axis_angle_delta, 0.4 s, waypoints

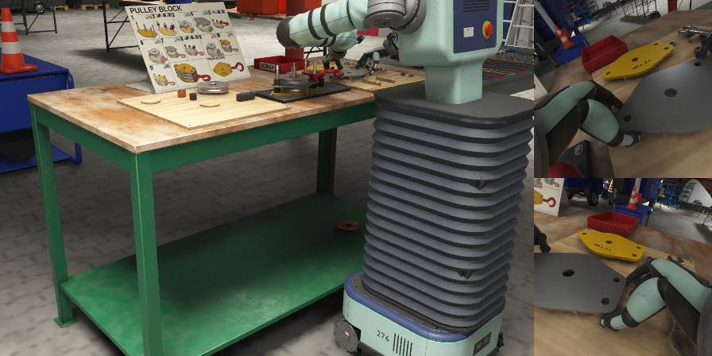R 501 -238 871, 0 56 -83, 100 -1 0, 39, tips 13 5 105, 11 76 105, 5 37 63. L 500 -75 872, 0 -41 -91, -100 -1 0, 24, tips 12 -14 105, 12 -64 105, 5 -36 62. Base. Camera -866 1477 1248, 70 -62 -35, -66 -75 1

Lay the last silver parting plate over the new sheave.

right position: 0.1 0.5 0.0; rotation: 0.49 -0.25 0.83 0.3; gripper: 2.3; thumb: 0.1 1.3 -0.1; index: 0.2 -1.5 0.0; middle: 0.0 0.0 -0.3
left position: 0.1 -0.2 -0.1; rotation: -0.74 -0.13 -0.66 0.1; gripper: 0.9; thumb: 0.2 -0.3 -0.1; index: 0.1 0.2 0.0; middle: 0.0 0.0 -0.1
base: 0.0 0.0 0.0
